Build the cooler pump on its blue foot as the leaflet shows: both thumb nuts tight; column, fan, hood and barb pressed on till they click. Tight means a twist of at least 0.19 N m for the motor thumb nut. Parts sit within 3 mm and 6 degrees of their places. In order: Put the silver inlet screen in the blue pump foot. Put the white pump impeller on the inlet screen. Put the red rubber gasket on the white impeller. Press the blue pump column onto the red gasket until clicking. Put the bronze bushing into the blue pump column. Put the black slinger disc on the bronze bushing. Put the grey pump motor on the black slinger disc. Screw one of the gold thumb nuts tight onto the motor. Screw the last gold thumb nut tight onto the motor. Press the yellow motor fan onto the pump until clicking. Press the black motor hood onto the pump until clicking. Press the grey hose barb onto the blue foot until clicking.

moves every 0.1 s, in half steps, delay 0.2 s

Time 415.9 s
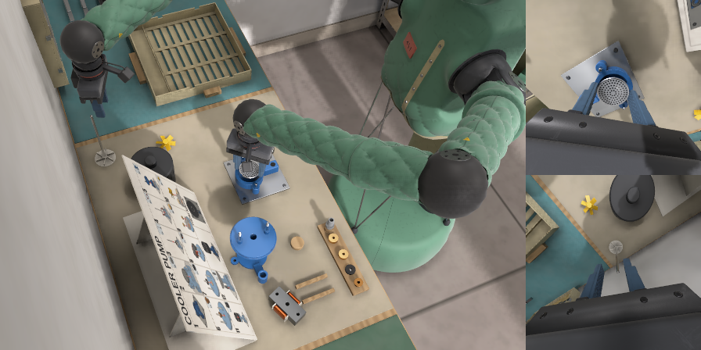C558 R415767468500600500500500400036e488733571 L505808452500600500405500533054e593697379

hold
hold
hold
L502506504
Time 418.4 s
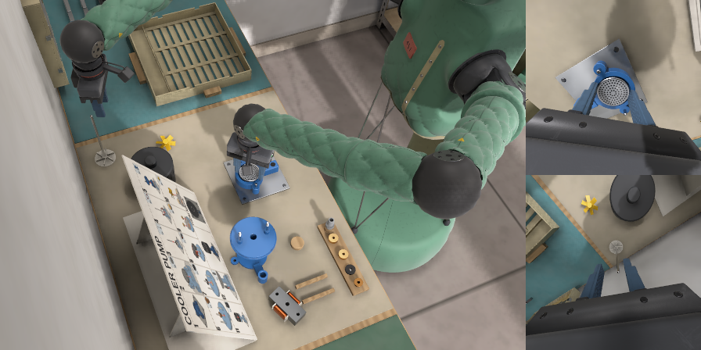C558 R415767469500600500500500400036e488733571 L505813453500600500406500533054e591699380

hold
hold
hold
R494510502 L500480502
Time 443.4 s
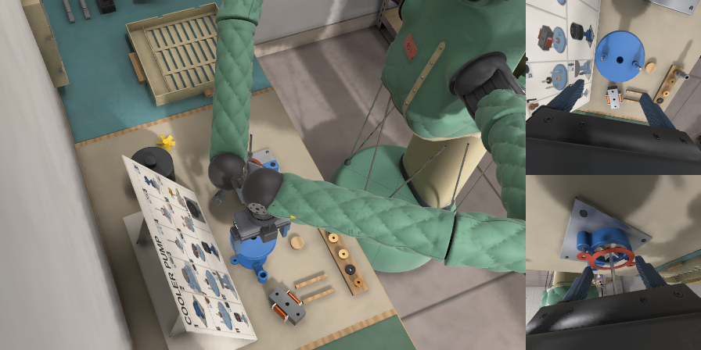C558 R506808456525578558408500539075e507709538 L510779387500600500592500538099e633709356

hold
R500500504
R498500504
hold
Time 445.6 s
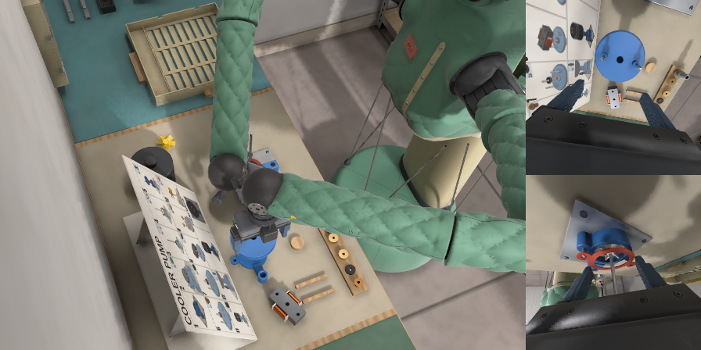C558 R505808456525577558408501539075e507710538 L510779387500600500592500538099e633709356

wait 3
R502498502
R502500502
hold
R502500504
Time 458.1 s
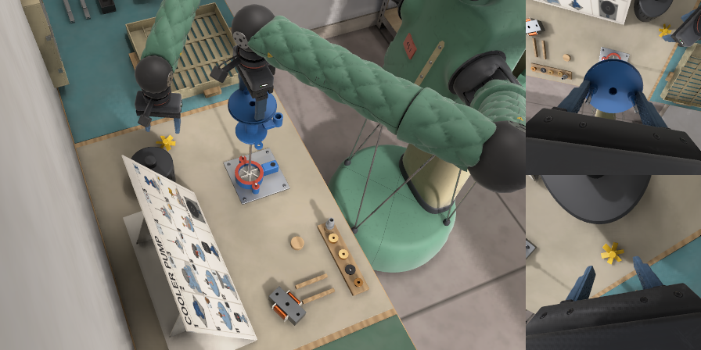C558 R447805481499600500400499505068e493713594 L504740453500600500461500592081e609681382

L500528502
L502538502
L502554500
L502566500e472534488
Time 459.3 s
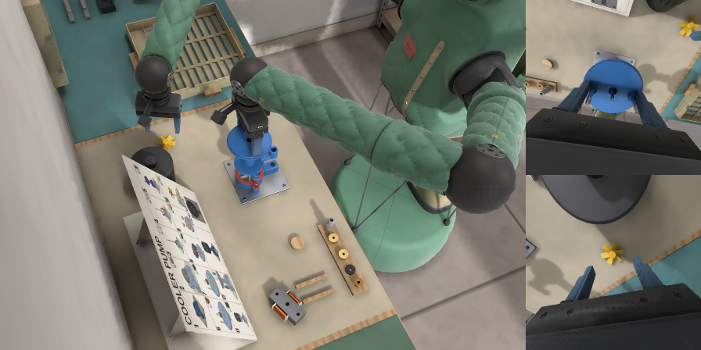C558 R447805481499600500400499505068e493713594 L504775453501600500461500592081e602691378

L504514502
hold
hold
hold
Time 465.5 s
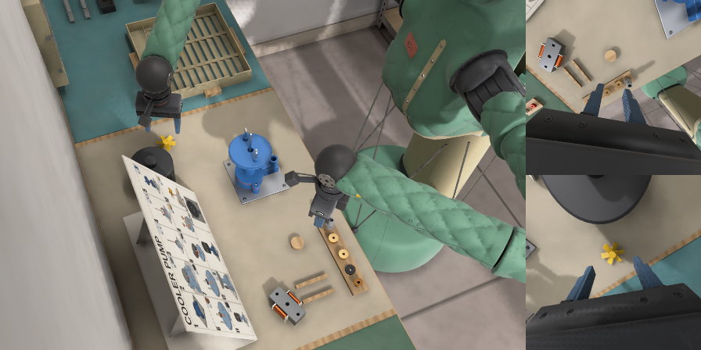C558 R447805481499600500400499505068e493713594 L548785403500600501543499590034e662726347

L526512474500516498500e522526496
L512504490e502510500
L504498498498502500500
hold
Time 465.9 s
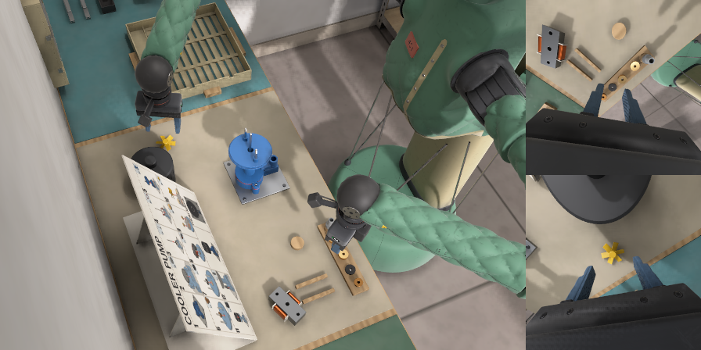C558 R447805481499600500400499505068e492712595 L557791392500600501559499580034e675738345

hold
hold
hold
hold
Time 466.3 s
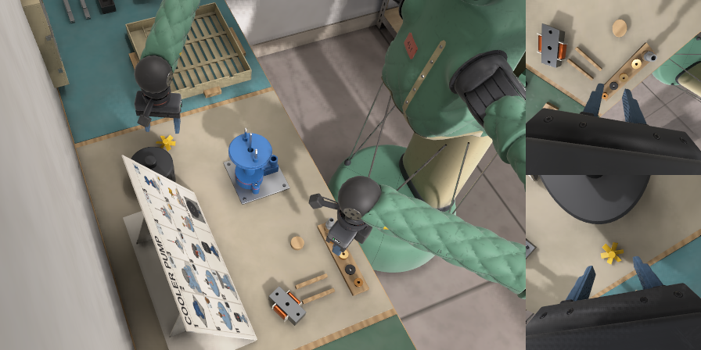C558 R447805481500600500400500505068e493713594 L558791391500600500561500579034e676739346

L502496502
L504496500
hold
L506496500
L506496498498498500500e492488500
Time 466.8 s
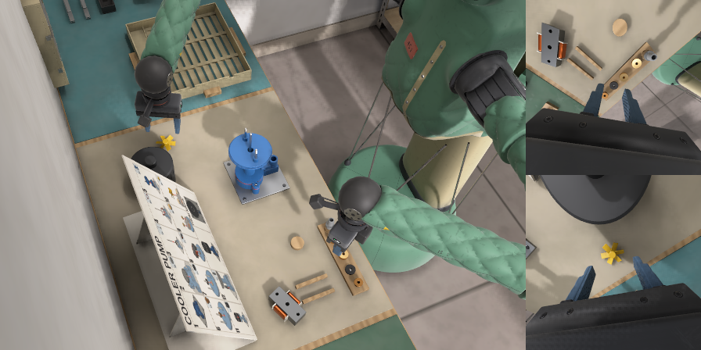C558 R447805481500600500400500505068e493713594 L558791391500600500561500579034e677739346

L506496496e494486502
L506494496e494488502
L506494496e498494500
L506492496498498500500e494490500
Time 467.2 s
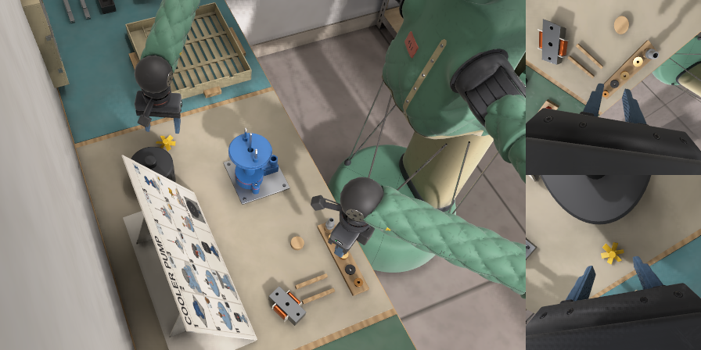C558 R447805481499600500400499505068e492712594 L559791390500600499560500580034e678738346

L508496494e496492502
L508496494e498492502
L508494492498498500500e498492502
L510494492e500488502
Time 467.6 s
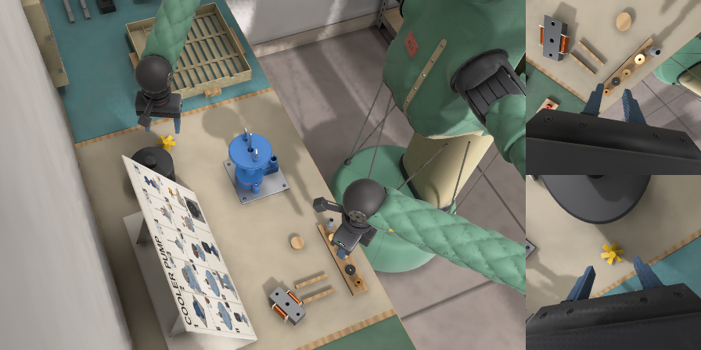C558 R447805481499600500400499505068e492713594 L560791389500600499559501580034e679738346

L512494492498498500500e500490502
L510494492e500490502
L510496492500498500500e500490502
L512496490500496500500e502492502
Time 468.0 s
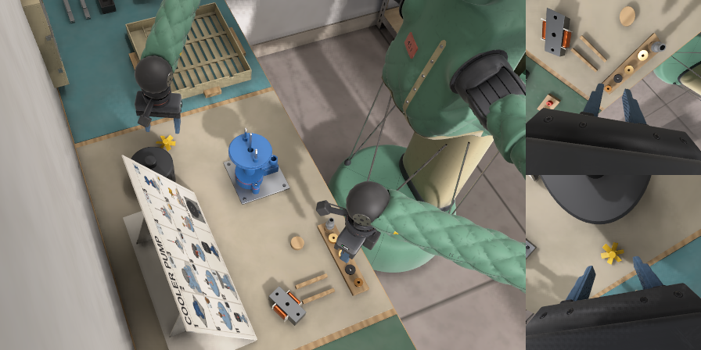C558 R447805481499600500400499505068e492713594 L562790386500600498558502581034e682738346

L512494490e502490502
L512494490498498500500e502490502
L512494490498498500500e502488504
L514496490498498500500e504490504
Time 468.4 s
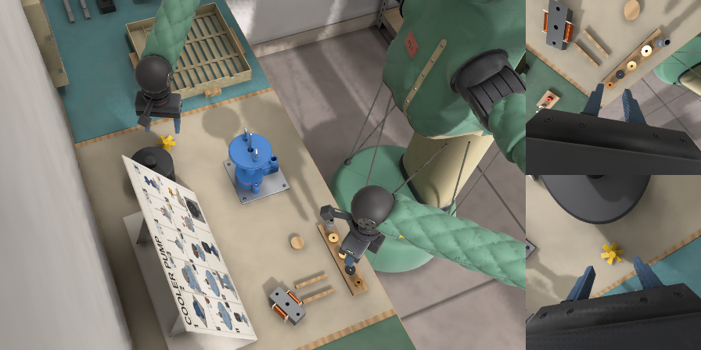C558 R447805481499600500400499505068e492712594 L564790384500600498557502582034e685738347

L514496490498498500500e504490502
L514494490498498500500e504488502
L514496490500496500500e504488504
L514498490e506492504
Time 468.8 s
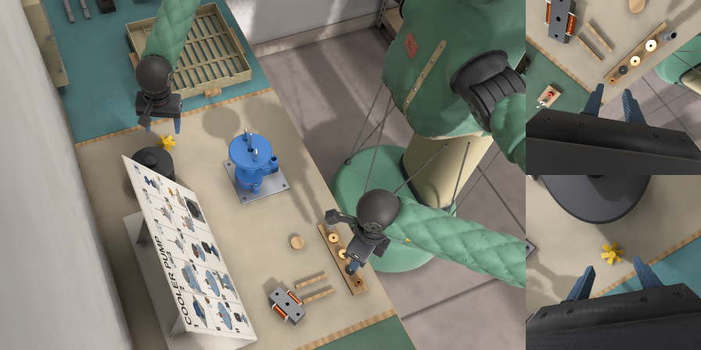C558 R447805481500600500400500505068e492713594 L567790381500600497556503583034e688739348

L514496490500498500500e506490504
L516496490498498500500e506490502
L516498490e504490502
L514500490500498500500e504486504
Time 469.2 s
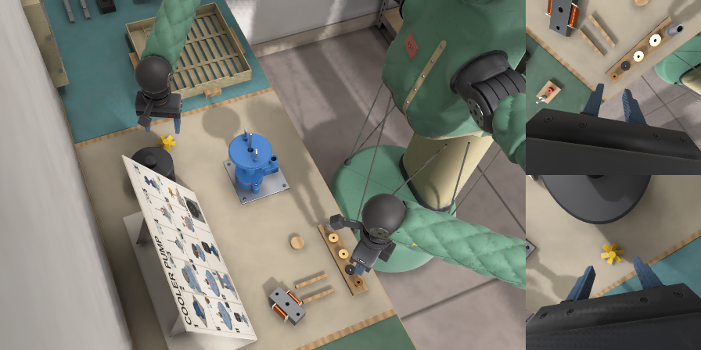C558 R447805481499600500400499505068e492713594 L569790379500600497554503584034e691740348

L514500492500496500500e506486504
L514498492e506488504
L516498492500498500500e506488504
L516502492e506492502
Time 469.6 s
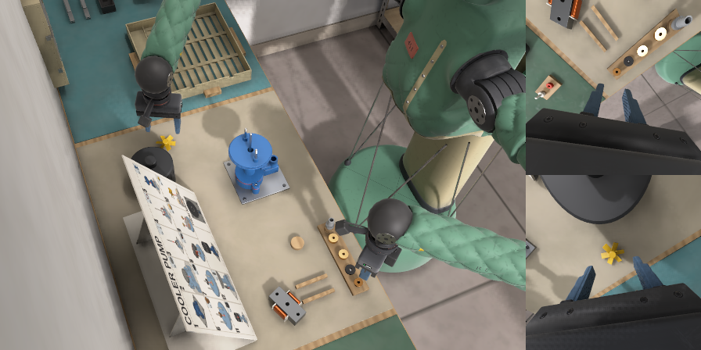C558 R447805481500600500400500505068e492713594 L572790376500600496552503585034e695742349

L516500492500498500500e506492502
L518502494e508486504
L518502494500498500500e510466508
L516500494500498500500e510458508
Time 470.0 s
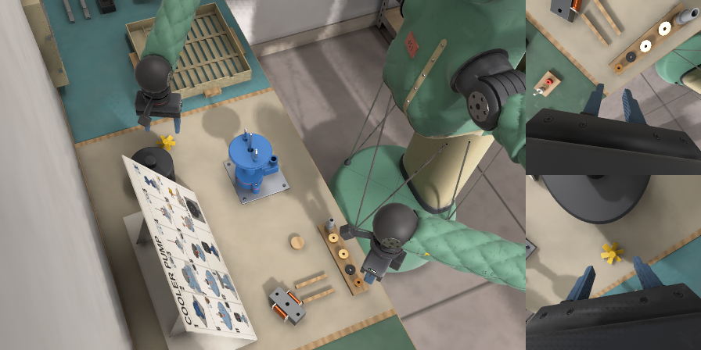C558 R447805481499600500400499505068e492712594 L574791374500600497551503586034e697745349

L514502496502498500500e506478506
L514504498e504508500
L512504496e500528496
L510502496e498534494
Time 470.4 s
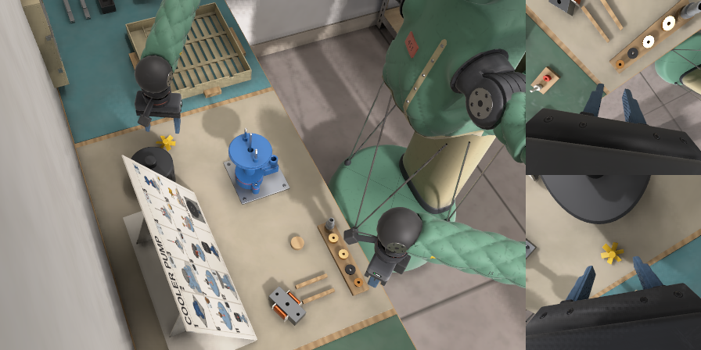C558 R447805481499600500400499505068e492713595 L576792373501600498550502587034e701740351

L508506500502500502500e496548492
L506502502e494550492
L506502502e490552490
L506506502e488556490
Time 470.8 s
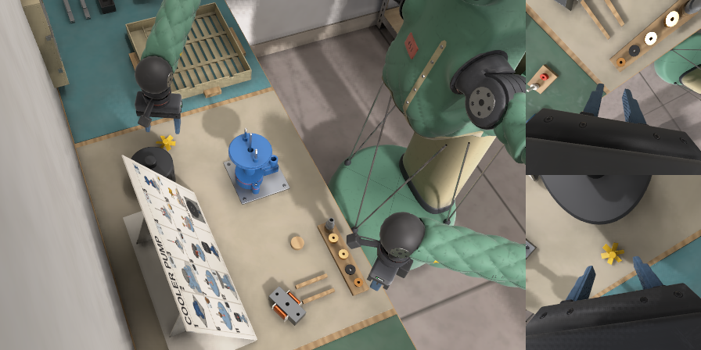C558 R447805481500600500400500505068e492713594 L578794372500600499550501587034e703742351

L502502502502500500500e486544492
L504506502502500500500e488546492
L502502502502502500500e488544492
L500502504e486540490
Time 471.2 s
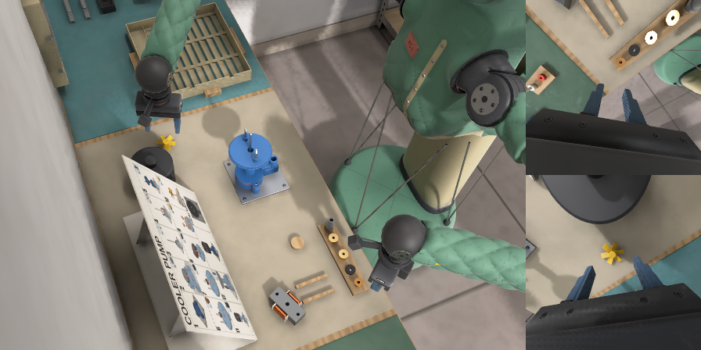C558 R447805481499600500400499505068e492713594 L578795372500600500550500587034e703746351

L502508506500502500500e484542492
L500502506500502502500e486536492
L500504506
L498500506502502500500
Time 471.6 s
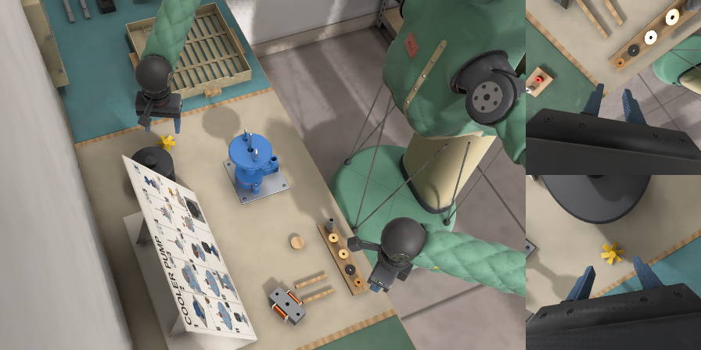C558 R447805481499600500400499505068e492713594 L578796372499600501551500586034e703750350

L498504506
L498502506500502500500
L498500506e482528492
Re494512486 L498500506500502502500e482530494
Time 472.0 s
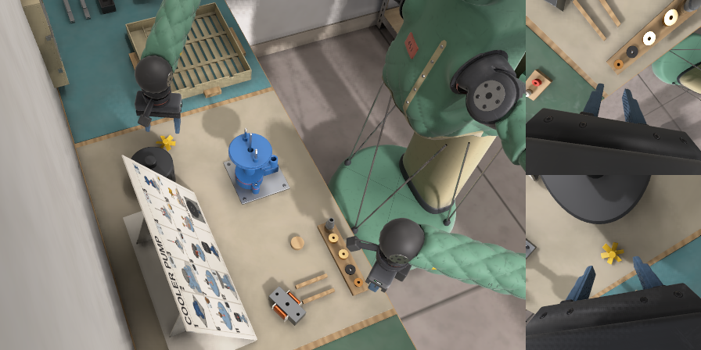C558 R447805481499600500400499505068e492713594 L578798373499600502552499585034e702753350

L496500506500504500500
L496502508500504500500
L496504508500504500500
L496500508
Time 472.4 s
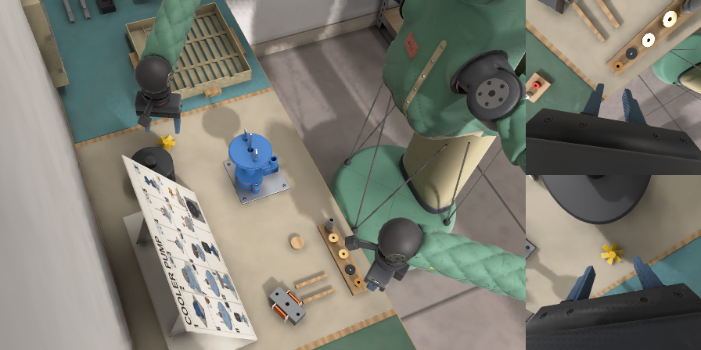C558 R447805481499600500400499505068e492713595 L577798373499600502553499585034e701755349

L496498508500502500500
L496498508500502500500
L496498506500502500500
L496498506500502500500
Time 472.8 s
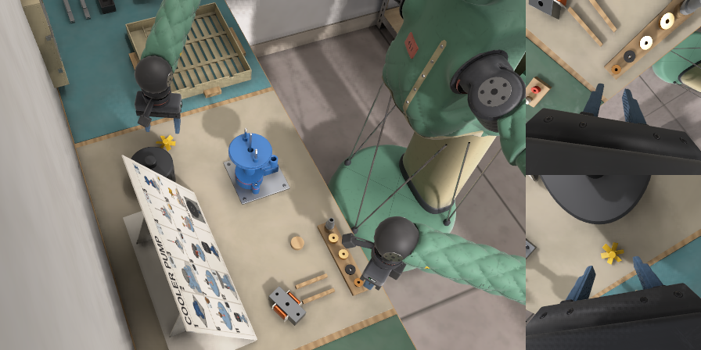C558 R447805481499600500400499505068e492713595 L576799375499600502555498583034e699757349

L496498506500502500500
L496498506498504500500
L496498506e482510494
L496498508e482510494
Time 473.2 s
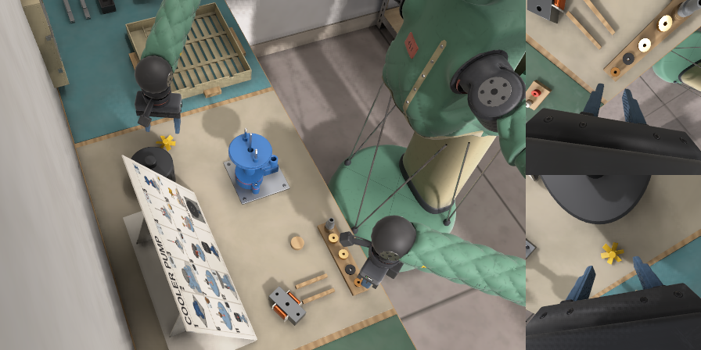C558 R447805481499600500400499505068e492713595 L574800375500600502556498583034e698759348

Re498510484 L496496506500502500500e482504496
L498496506
L496492504
L496494506498504500500
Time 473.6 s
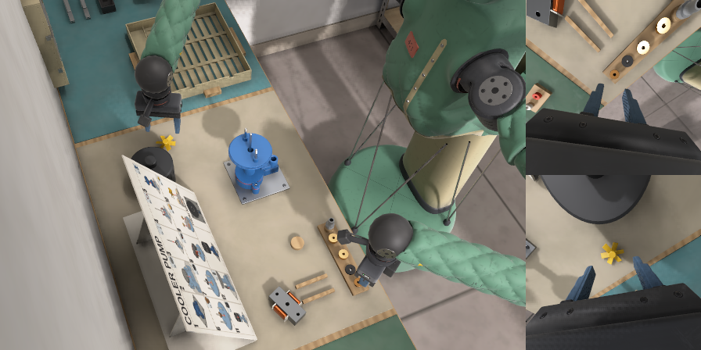C558 R447805481500600500400499505068e492713594 L573800376500600502558499582034e696759348

L496496506
L498496506
L498496504500502500500
L498496504
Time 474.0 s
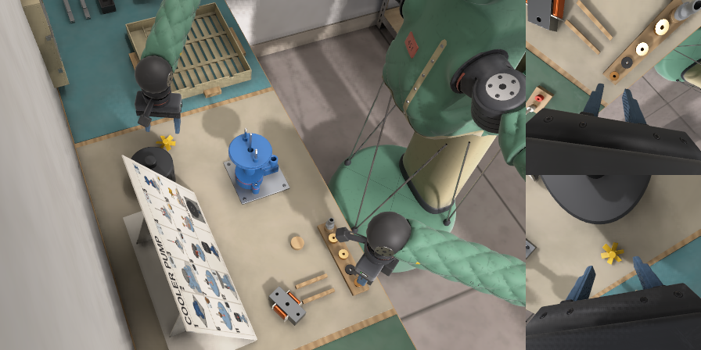C558 R447805481499600500400499505068e492713594 L572800377500600501559499580034e695759347

hold
Re496514486 L500496506498500500500e484498496
hold
L498494504498502500500
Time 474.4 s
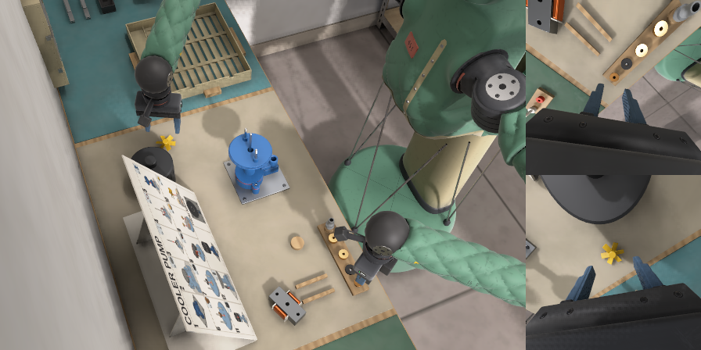C558 R447805481499600500400499505068e492713594 L572800377500600501560499580034e694760347

L498494504
hold
hold
hold
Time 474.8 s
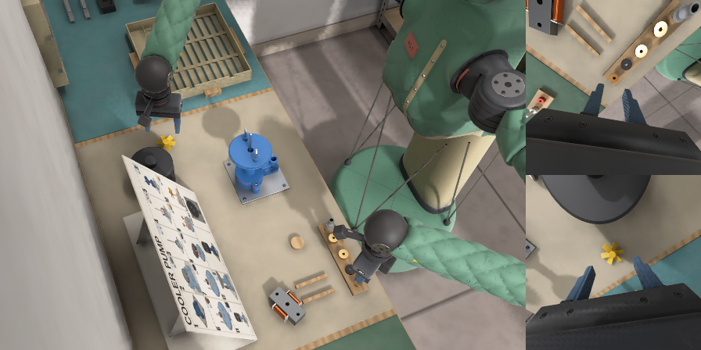C558 R447805481499600500400499505068e492713595 L571800378500600500561500579034e693759347

hold
L500496504
hold
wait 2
L502506502500506500500
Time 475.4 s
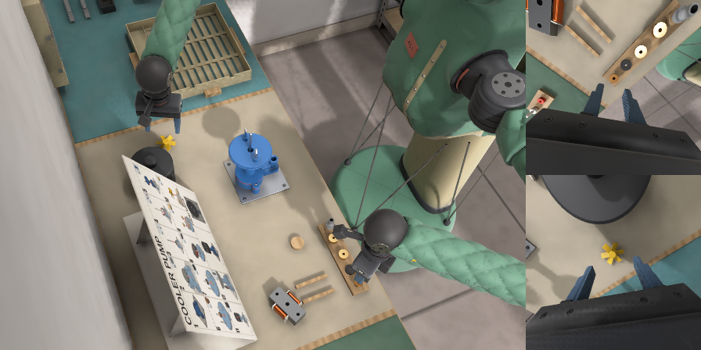C558 R447805481499600500400499505068e492713595 L571800378500600500561500579034e693759347

L500518504500512500500
L500534504500518500500
L500544506500524500500
L500546506500520500500
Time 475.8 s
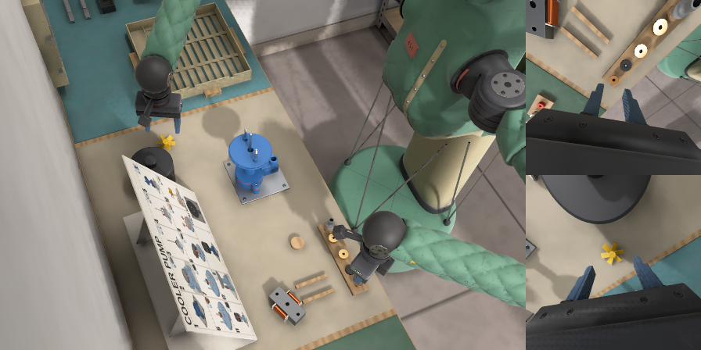C558 R447805481499600500400499505068e492713595 L571803378500600500565500576034e693759347

L500542504498510500500
L502534502
L502526502
L502512502
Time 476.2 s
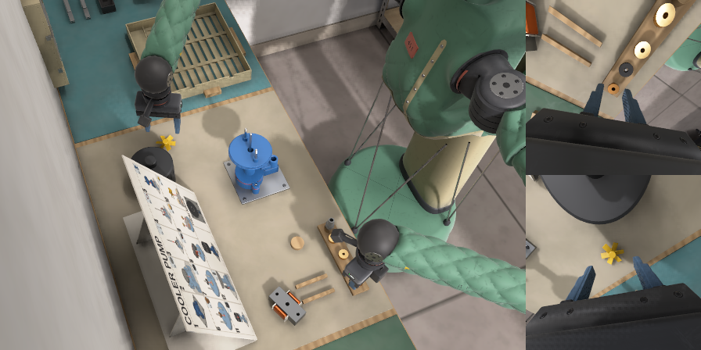C558 R447805481499600500400499505068e492713595 L571813378501600500574500568034e693760347

hold
hold
hold
L502496504500502500475
hold
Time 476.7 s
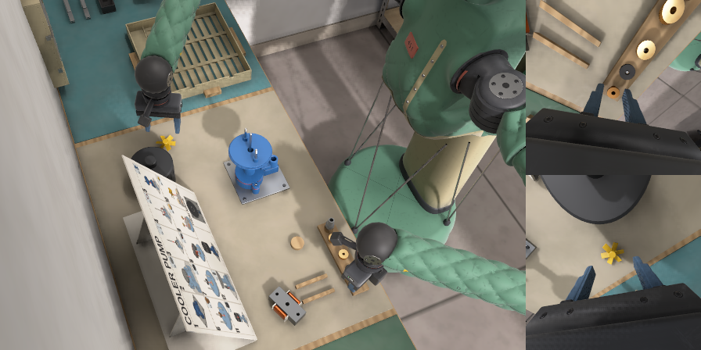C558 R447805481499600500400499505068e492713595 L571816378500600500573500568034e693761347

L500496502500500500500
hold
hold
hold
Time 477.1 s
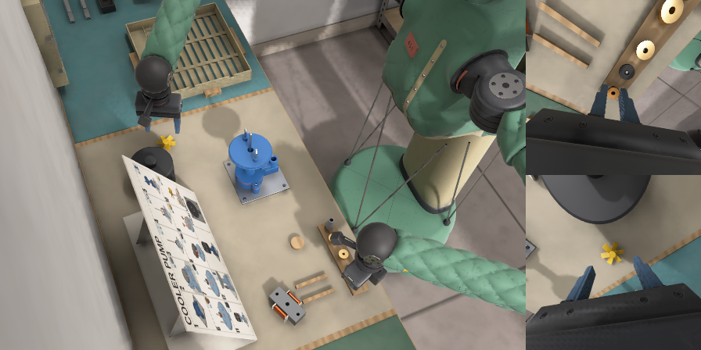C558 R447805481499600500400499505068e492713595 L571816378500600500574500567021e693761347

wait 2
L502482504
L500464504
L494444510
L482432522
Re496512488 L466432542e432496486
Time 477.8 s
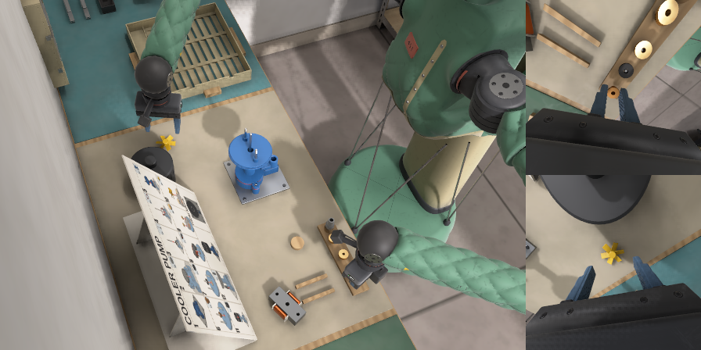C558 R447805481499600500400499505068e492713595 L571813379501600500574500567021e693761347

L452436560
L442436572
L440438574
L442440572
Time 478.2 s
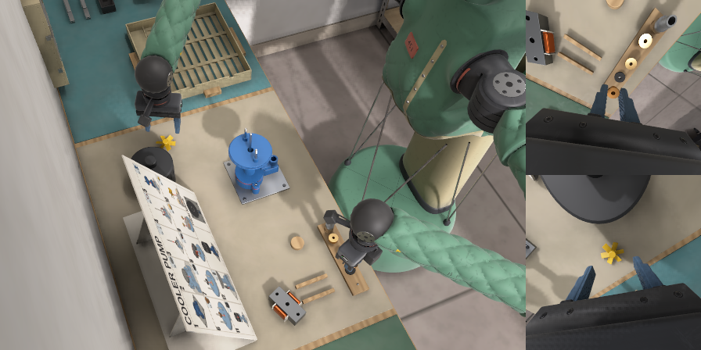C558 R447805481499600500400499505068e492713595 L564799386500600500574500567021e682760345

L442436572
L442438572e386482503
L442438570
L444440568
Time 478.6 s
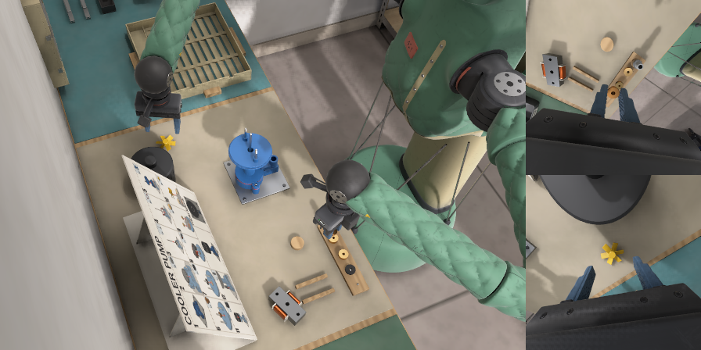C558 R447805481500600500400500505068e492713595 L553789399501600500574500568021e659758343

L442440572
L442442574
L444444574e394470527
L440444576e402446531
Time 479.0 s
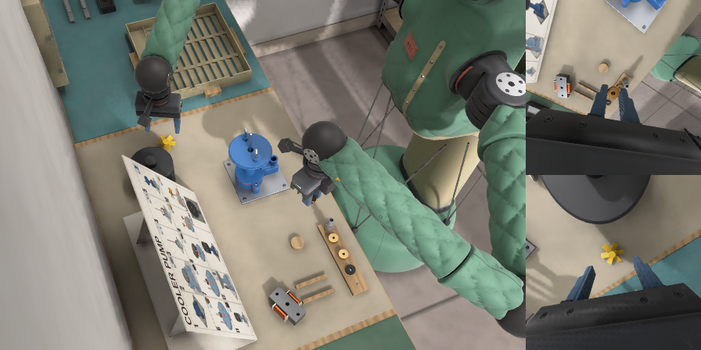C558 R447805481500600500400499505068e492713595 L538775415501600500574500567021e637753345

L438448574e404444537
L438458576e404458541
L436470578e410450546
L430480584e408452551
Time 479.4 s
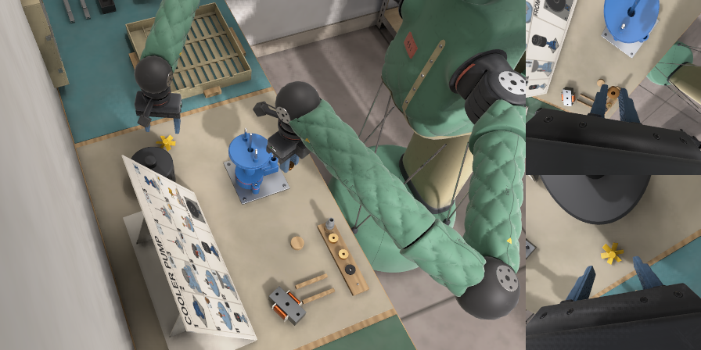C558 R447805481499600500400499505068e492713595 L525763430501600500574500567021e616742352

L434490584e408474553
L448506568e422496544
L466514546
L486524526
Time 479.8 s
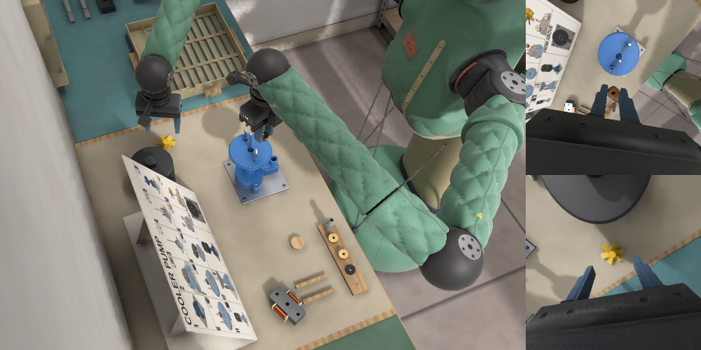C558 R447805481500600500400500505068e492713595 L510760447501600500574499568021e597733362

L498528512
L502516502
L502504502
hold
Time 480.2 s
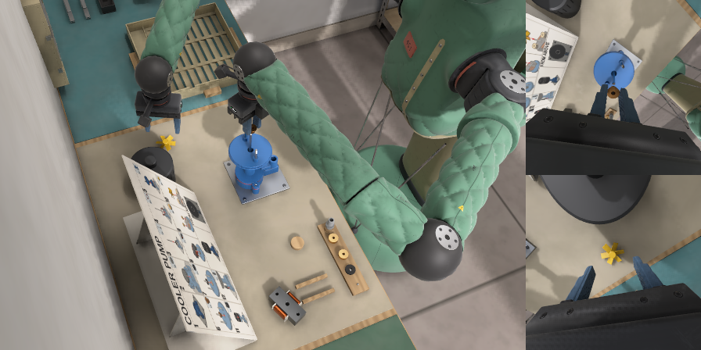C558 R447805481499600500400499505068e492713594 L505765453501600500574500567021e591734365

hold
hold
hold
hold
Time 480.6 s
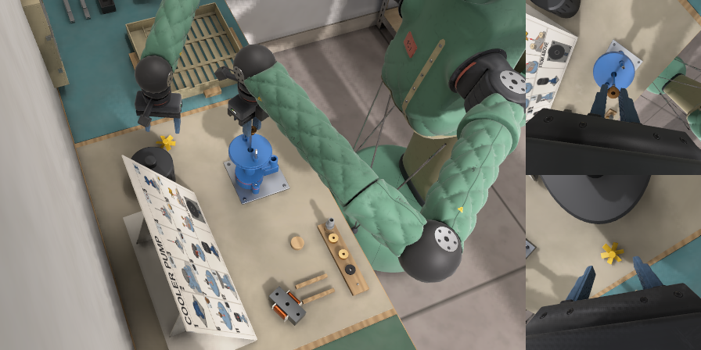C558 R447805481499600500400499505068e492713595 L505765453500600500574500567021e591734365

L500500504
L498504506500502500500
L500506506500514500500
L502504506500528500500
L502504504500534500500
L502504502500536500500
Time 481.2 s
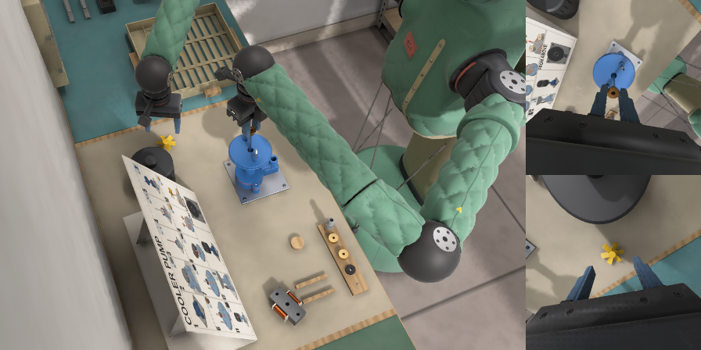C558 R447805481499600500400499505068e492713594 L505766453501600500575500566021e591735365

L502504502500536500500e492512504
L502504504500536500500e492510504
L502502504500536502500
L502502504500532502500
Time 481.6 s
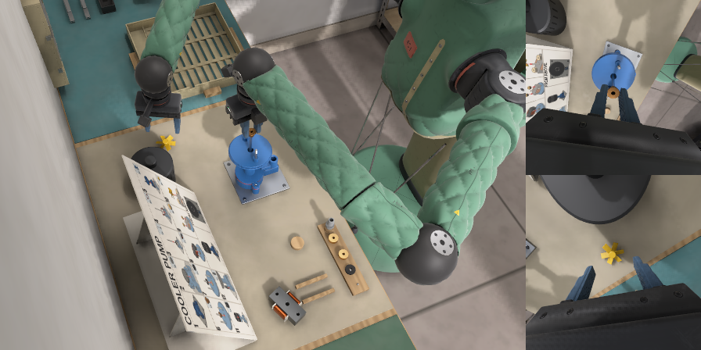C558 R447805481499600500400499505068e492713594 L505768453501600500590499543021e590737365

L502502502498520500500
hold
hold
hold
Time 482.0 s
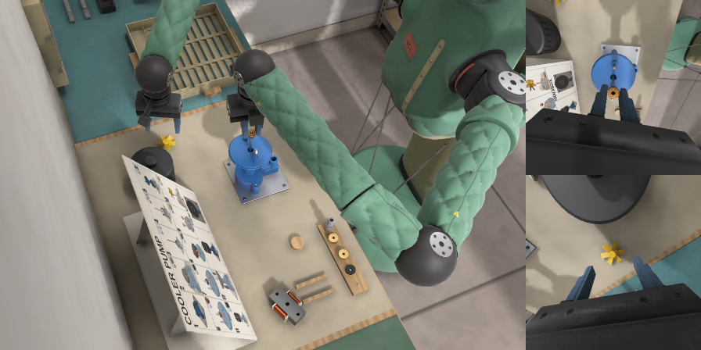C558 R447805481499600500400499505068e493713595 L505770454500600500598500522021e590739364

L502510504
L502526504
L502546502
L502556502
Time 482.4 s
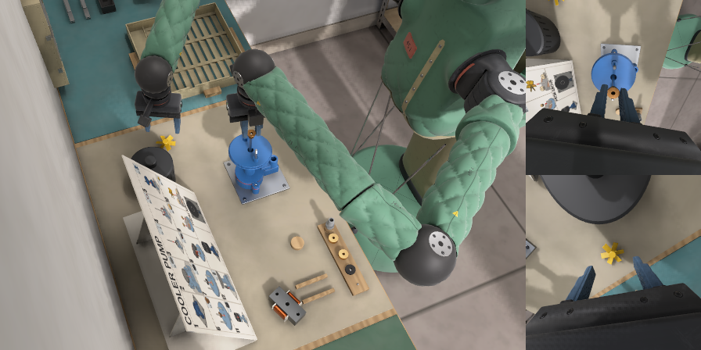C558 R447805481499600500400499505068e493713595 L505770454500600499598500522021e590739365

L502550502e496528498
L500530502
L502514502
hold
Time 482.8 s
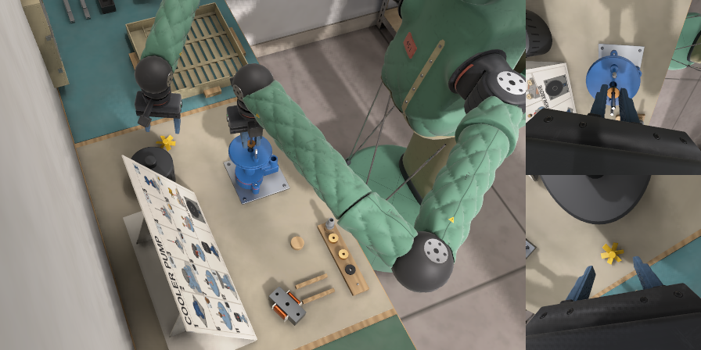C558 R447805481500600500400500505068e493713595 L505781454501600499598500522021e590744363

hold
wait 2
L500498504
L500502504500492500500
L502506504500476500500
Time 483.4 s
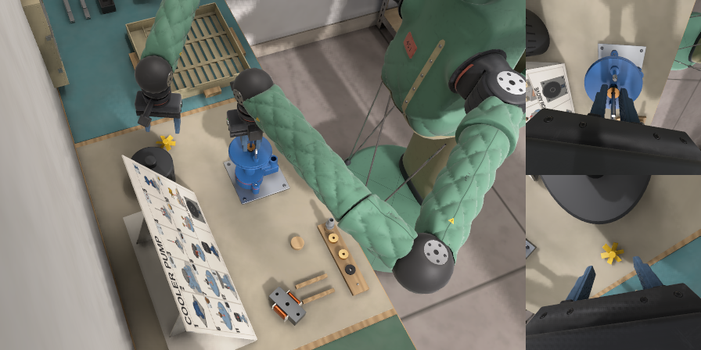C558 R447805481499600500400499505068e492713595 L505784453500600499598500522021e591745363

L502506502500464500500
L502508502500462500500
L500512500500460500500
L500512502500460500500e494506502
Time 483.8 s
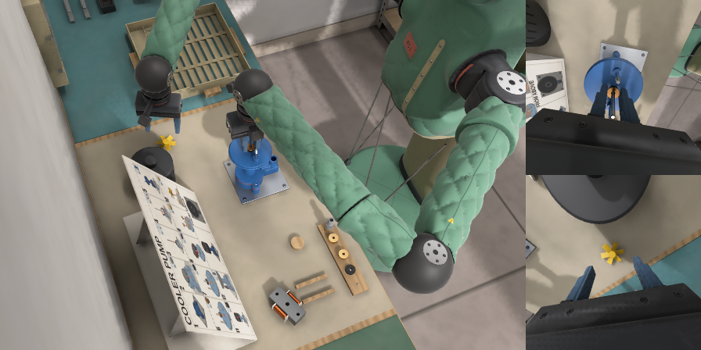C558 R447805481499600500400499505068e492713595 L505784454500600500593500536021e590746363

L500506502500468500500e494500504
hold
hold
hold
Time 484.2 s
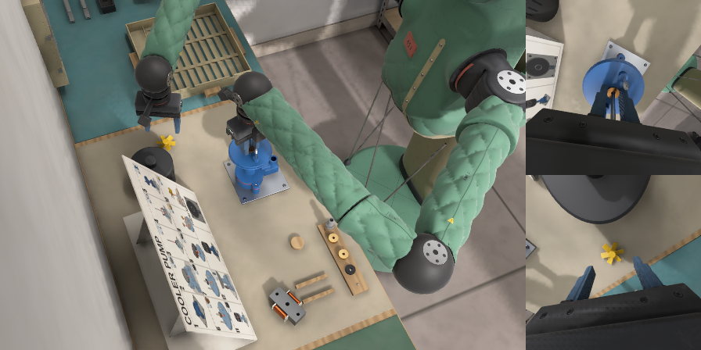C558 R447805481499600500400499505068e492712594 L505786454500600500581500559021e591745363

hold
hold
L502502502500500500515
L502502502500500500509
hold
